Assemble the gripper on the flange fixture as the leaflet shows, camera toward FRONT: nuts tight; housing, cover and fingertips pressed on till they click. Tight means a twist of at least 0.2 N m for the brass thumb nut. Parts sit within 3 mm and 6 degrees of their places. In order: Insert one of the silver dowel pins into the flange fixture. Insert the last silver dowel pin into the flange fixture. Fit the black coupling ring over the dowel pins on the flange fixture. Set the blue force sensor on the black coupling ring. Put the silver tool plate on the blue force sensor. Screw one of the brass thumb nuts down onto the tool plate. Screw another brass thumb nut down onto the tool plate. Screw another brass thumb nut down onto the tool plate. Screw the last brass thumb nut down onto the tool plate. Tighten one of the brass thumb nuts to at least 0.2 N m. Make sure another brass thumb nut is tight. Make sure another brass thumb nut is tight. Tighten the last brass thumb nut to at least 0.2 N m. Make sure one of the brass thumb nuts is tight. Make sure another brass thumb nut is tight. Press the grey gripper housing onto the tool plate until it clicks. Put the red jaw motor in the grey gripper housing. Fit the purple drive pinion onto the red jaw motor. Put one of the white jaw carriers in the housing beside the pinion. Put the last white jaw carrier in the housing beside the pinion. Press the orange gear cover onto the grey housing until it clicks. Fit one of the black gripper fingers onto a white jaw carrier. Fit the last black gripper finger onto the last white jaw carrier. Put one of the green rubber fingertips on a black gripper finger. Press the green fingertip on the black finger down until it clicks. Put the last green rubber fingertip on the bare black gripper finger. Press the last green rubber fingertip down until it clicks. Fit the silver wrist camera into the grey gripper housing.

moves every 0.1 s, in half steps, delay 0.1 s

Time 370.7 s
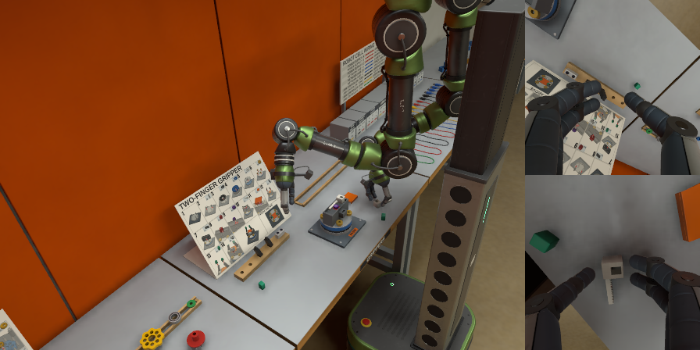C533 R588758578500600500447500585040t500471646i512528647m488528646e655662597 L498695502500600500485500401027t500523646i512479647m488478646e583663509

R503506500
hold
hold
Rt500504500i500495500m500496500
Rt500505500i500494500m500495500
Rt500505500
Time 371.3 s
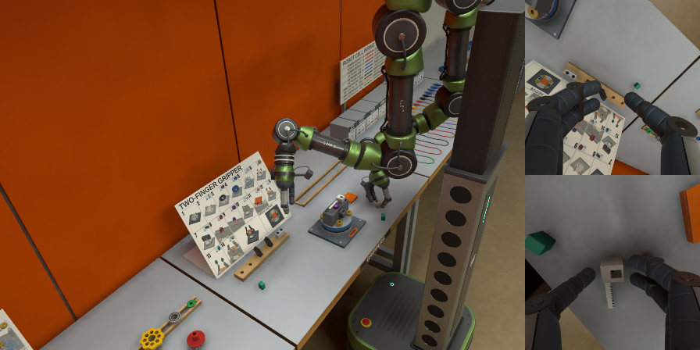C533 R588759578500600500447500585035t500474646i512525647m488525646e655662597 L498695502500600500485500401027t500523646i512479647m488478646e583663509

Rt500505500i500494500m500495500
Rt500505500i500494500m500495500
Rt500505500i500494500m500495500
Rt500505500i500494500m500495500
Rt500500499i500499499m500495500
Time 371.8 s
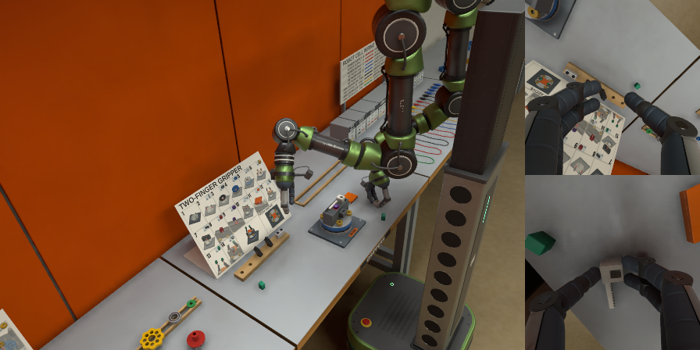C533 R588759578500600500447500585023t500479646i512518648m488519647e655662597 L498695502500600500485500401027t500523646i512479647m488478646e583663509

Rt500503499i500497499m500499500
Rt500506498i500494498m500497499
Rt500510497i500492498m500496498
Rt500510497m500494498
Ri500492497
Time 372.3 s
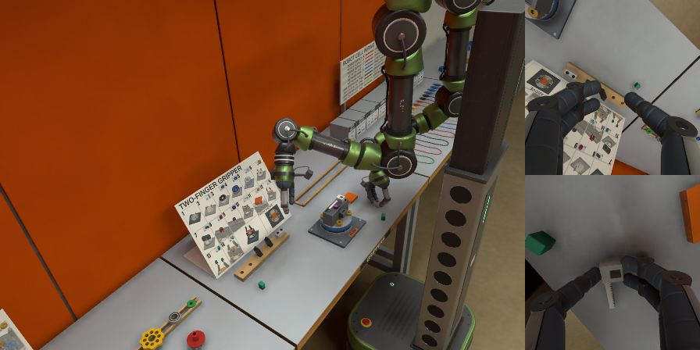C533 R588759578500600500447500585021t500480645i512518647m488519647e655662597 L498695502500600500485500401027t500523646i512479647m488478646e583663509

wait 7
R500500500
hold
hold
R502500499
hold
hold
R502494499
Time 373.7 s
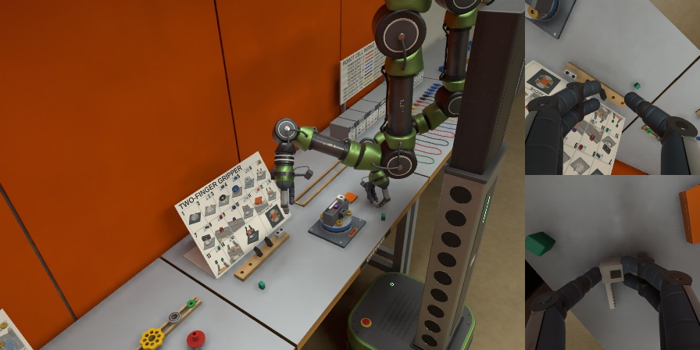C533 R588759578500600500447500585021t500480645i512517647m488519647e655662597 L498695502500600500485500401027t500523646i512479647m488478646e583663509

R502486496
R497468480500498500500
R490450455500494500500
R474432421500488500500
R456420397500482500500m500493497
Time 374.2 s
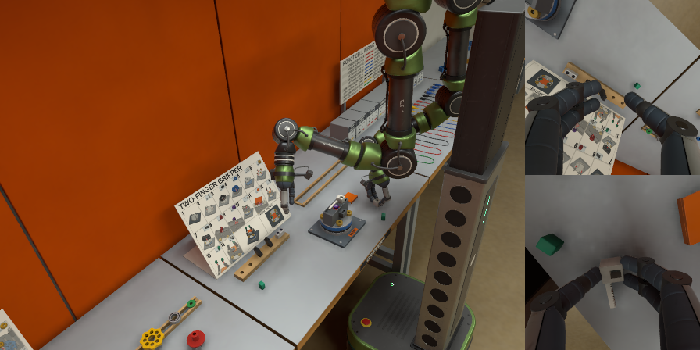C533 R587754574500600500446500584021t500480645i512517647m488519647e655662598 L498695502500600500485500401027t500523646i512479647m488478646e583663509

R434416384500478500500
R414416382500476500500
R393420391500476500500
R376426404499476498500
R362434423499476498500
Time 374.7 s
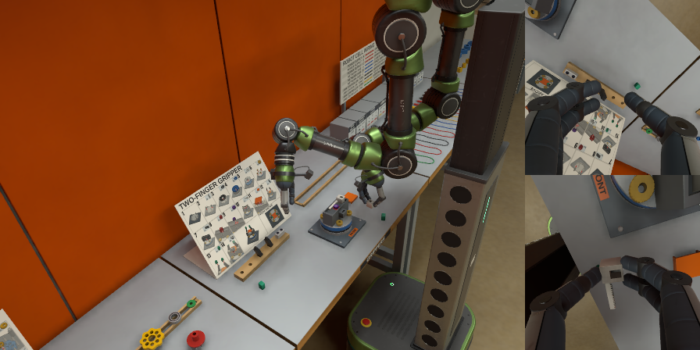C533 R572738552500600501434499575021t500480645i512517647m488518646e636663593 L498695502500600500485500401027t500523646i512479647m488478646e583663509

R355442439499476498500
R357452458498480501500
R370464471498482501500
R398482484498488501500
R429496490500490500500
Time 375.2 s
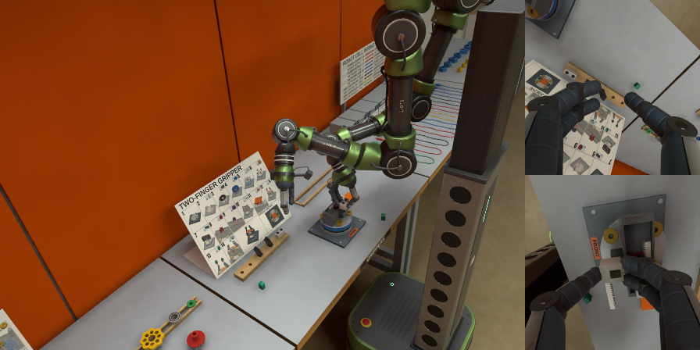C533 R544728542501600500424500564021t500480645i512517647m488518646e607654582 L497695501500600500485500401027t500523646i512479647m488478646e583663509

R461502495
R483502498
hold
hold
hold
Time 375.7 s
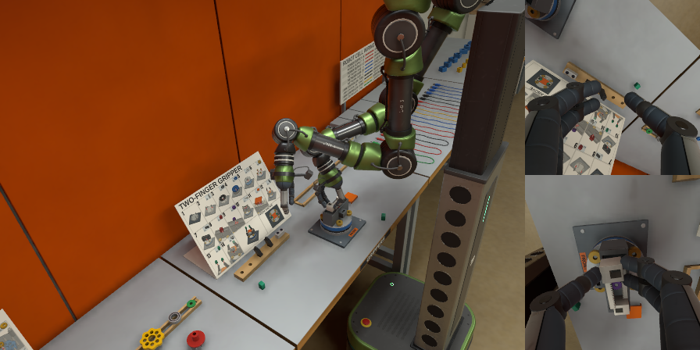C533 R536729541501600500421500562021t500480645i512517647m488518646e601651580 L498695501500600500485500401027t500523646i512479647m488478646e583663509

R503500500500502503500
R504500502500506503500
R504502502498510504500
R504504502498510504500
R504508502
R504510502
